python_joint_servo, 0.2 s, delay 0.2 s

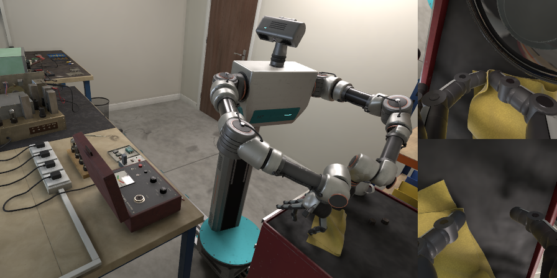R joints 85 24 -99 72 -87 86 26, 571 -131 985, -16 -6 -99, -91 -38 17, 49, tips 0 -34 145, 23 101 131, 0 33 147, -23 96 135. L joints 95 15 -122 77 -61 70 85, 501 49 980, -29 -2 -96, 80 55 -25, 0, tips 0 10 144, 23 -77 145, 0 -7 144, -23 -78 145. Torso joints 801. Base. Camera 1052 -792 1682, -78 39 -48, 39 92 11
right.servo_j([1.476, 0.413, -1.733, 1.257, -1.511, 1.507, 0.445])
right.gripper.move(0.049)
right.move_thumb(0.000, -0.034, 0.145)
right.move_index(0.023, 0.101, 0.131)
right.move_middle(0.000, 0.033, 0.147)
right.move_ring(-0.023, 0.096, 0.135)
left.servo_j([1.663, 0.253, -2.122, 1.353, -1.071, 1.229, 1.487])
left.gripper.move(0.000)
left.move_thumb(0.000, 0.010, 0.144)
left.move_index(0.023, -0.077, 0.145)
left.move_middle(0.000, -0.007, 0.144)
left.move_ring(-0.023, -0.078, 0.145)
torso.move(0.801)
base.move(0.000, 0.000, 0.000)

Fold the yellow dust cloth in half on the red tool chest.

right.servo_j([1.474, 0.423, -1.734, 1.210, -1.510, 1.513, 0.391])
right.gripper.move(0.050)
right.move_thumb(0.000, -0.035, 0.145)
right.move_index(0.023, 0.103, 0.128)
right.move_ring(-0.023, 0.100, 0.131)
left.servo_j([1.657, 0.251, -2.123, 1.346, -1.070, 1.230, 1.483])
left.move_thumb(0.000, 0.004, 0.141)
left.move_index(0.023, -0.078, 0.145)
left.move_middle(0.000, 0.002, 0.141)
